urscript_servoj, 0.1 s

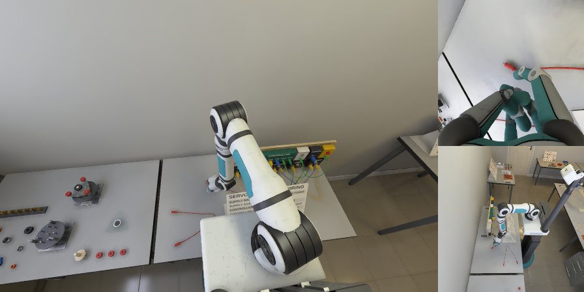R joints -15 69 119 -17 -38 -150, 474 158 867, 41 29 -87, -91 5 -41, 27, tips 0 33 87, 20 -7 147, -8 -8 125, -12 16 146, 18 4 102. Torso joints 937. Base. Camera 16 177 1874, 59 -9 -80, -14 -99 0
servoj([-0.2618, 1.2127, 2.0816, -0.2920, -0.6705, -2.6124])
rq_move(212)
set_thumb([0.000, 0.033, 0.087])
set_index([0.020, -0.007, 0.147])
set_middle([-0.008, -0.008, 0.125])
set_ring([-0.012, 0.016, 0.146])
set_little([0.018, 0.004, 0.102])
set_torso([0.937])
set_base([0.000, 0.000, 0.0000])

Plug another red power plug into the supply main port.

servoj([-0.2604, 1.2390, 2.0391, -0.3149, -0.6532, -2.5972])
rq_move(205)
set_thumb([0.000, 0.028, 0.100])
set_index([0.020, -0.006, 0.146])
set_middle([-0.013, -0.018, 0.110])
set_little([0.020, 0.006, 0.093])
set_base([0.000, 0.000, -0.0001])
